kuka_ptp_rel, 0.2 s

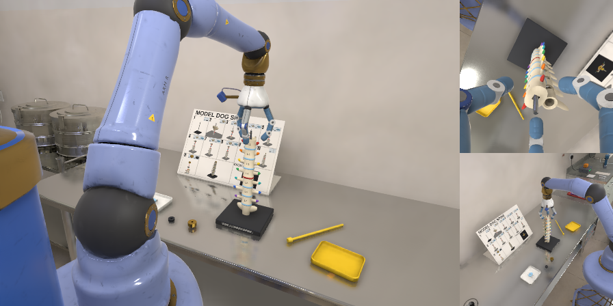R joints 1 28 -29 79 13 77 -12, 525 -181 285, 0 0 -100, 95 -32 0, 60, tips 0 -38 147, 32 19 147, -33 19 147. Torso joints 531. Base. Camera -270 -190 525, 93 8 -35, 10 -99 4

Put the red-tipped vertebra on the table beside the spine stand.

PTP_REL {A1 -0.06, A2 0.10, A3 0.16, A4 1.64, A5 0.08, A6 -1.72, A7 -0.19}
GRIP(59.6)
